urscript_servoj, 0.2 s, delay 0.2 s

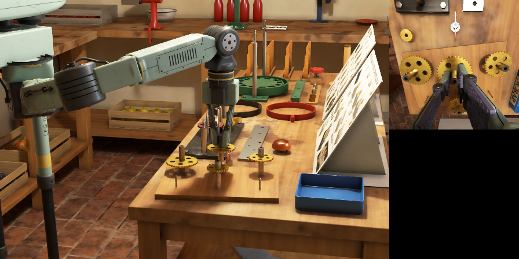R joints 30 104 -79 94 -75 100 -43, 713 171 107, 0 0 -100, 94 34 0, 12. Torso joints 590. Base. Camera 1512 -1152 603, -53 80 -29, 84 55 -1
servoj([0.5174, 1.8220, -1.3793, 1.6444, -1.3017, 1.7384, -0.7488])
rq_move(229)
set_torso([0.590])
set_base([0.000, 0.000, 0.0000])

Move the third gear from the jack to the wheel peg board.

servoj([0.5204, 1.8132, -1.3868, 1.6545, -1.3098, 1.7285, -0.7450])
rq_move(255)
set_base([0.000, 0.000, 0.0001])
